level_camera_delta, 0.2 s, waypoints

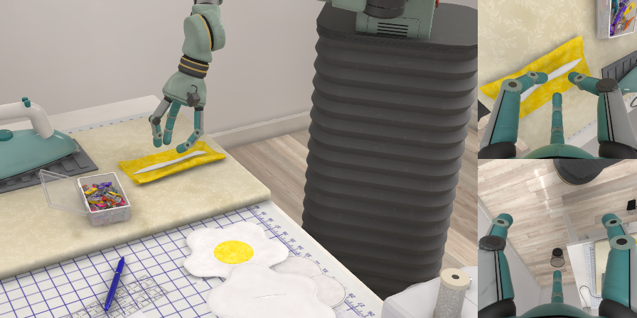R -14 530 1855, 0 100 0, -26 0 -97, 142, tips 0 -82 147, 71 41 147, -71 41 147. L -125 722 1343, -29 92 -26, -69 -39 -61, 38, tips 0 28 147, 22 -13 147, -23 -14 147. Camera 797, 1 49 87, 100 -3 0

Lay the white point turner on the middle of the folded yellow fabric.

R500500500500500500500 L510460509500500500546t500525500i523487500m477487500
